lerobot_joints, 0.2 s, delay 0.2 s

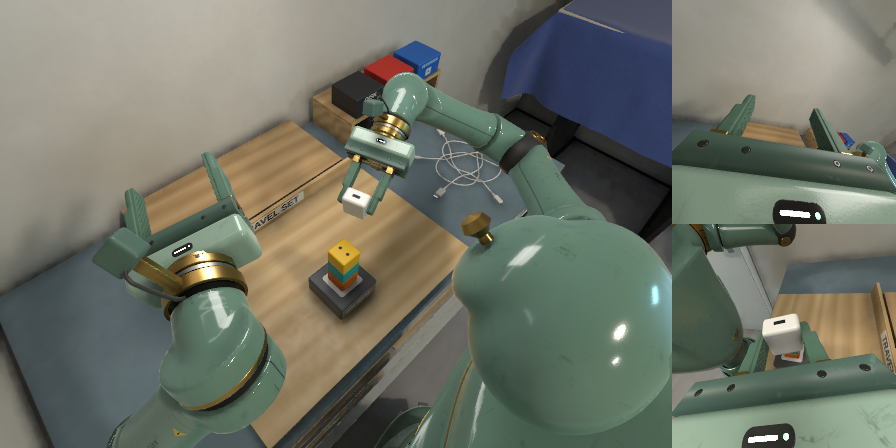R joints 75 58 -42 110 -75 93 -77, 438 -159 240, -17 86 -48, 98 19 0, 43. L joints 83 17 -24 134 68 -115 87, 512 88 437, 89 -45 0, -44 -87 22, 77. Torso joints 234. Base. Camera 207 201 737, 37 -48 -80, -78 -62 1
{"right_j1.pos": 75.3, "right_j2.pos": 58.4, "right_j3.pos": -41.7, "right_j4.pos": 110.2, "right_j5.pos": -74.9, "right_j6.pos": 93.1, "right_j7.pos": -76.8, "right_grip.pos": 39, "left_j1.pos": 82.6, "left_j2.pos": 17.3, "left_j3.pos": -24.3, "left_j4.pos": 134.2, "left_j5.pos": 67.5, "left_j6.pos": -115.0, "left_j7.pos": 86.7, "left_grip.pos": 70, "t1.pos": 234.4, "forward.pos": 0.0, "left.pos": 0.0, "turn_left.pos": 0.0}

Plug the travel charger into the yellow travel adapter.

{"right_j1.pos": 63.8, "right_j2.pos": 62.5, "right_j3.pos": -34.8, "right_j4.pos": 121.0, "right_j5.pos": -69.5, "right_j6.pos": 71.5, "right_j7.pos": -63.1, "right_grip.pos": 30, "left_j1.pos": 82.6, "left_j2.pos": 17.3, "left_j3.pos": -24.3, "left_j4.pos": 134.2, "left_j5.pos": 67.5, "left_j6.pos": -115.0, "left_j7.pos": 86.7, "left_grip.pos": 70, "t1.pos": 234.4, "forward.pos": -0.1, "left.pos": 0.0, "turn_left.pos": 0.0}
